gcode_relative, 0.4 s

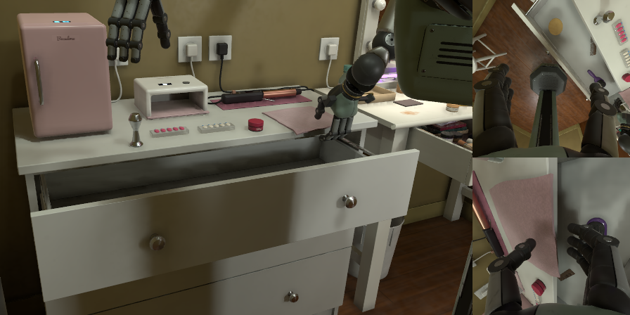R 293 -511 205, 44 -41 -80, -60 54 -60, 52, tips 0 -35 145, 23 34 147, 0 34 147, -23 34 147. L 561 -3 473, 0 0 -100, 0 -100 0, 126, tips 0 76 145, 23 -74 147, 0 -74 147, -23 -74 147. Camera 116 753 624, 30 -87 -39, -94 -34 4

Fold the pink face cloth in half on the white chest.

T1 G91 G1 X-0.2 Y1.7 Z1.0 A0.0 B0.0 C0.0 S52.2
